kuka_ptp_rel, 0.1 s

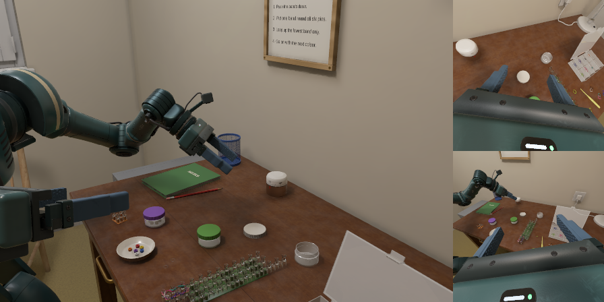R joints 36 51 -9 123 -77 61 -32, 433 -142 313, 38 89 -26, 92 -33 20, 110. L joints 26 55 -12 129 -142 84 44, 502 316 183, 78 3 -63, 9 -99 6, 82. Torso joints 280. Camera 697 -502 525, -22 91 -35, 97 23 -2

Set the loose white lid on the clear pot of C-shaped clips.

L: PTP_REL {A1 0.46, A2 -1.68, A3 -2.79, A4 -3.56, A5 -1.57, A6 -1.72, A7 -1.77}
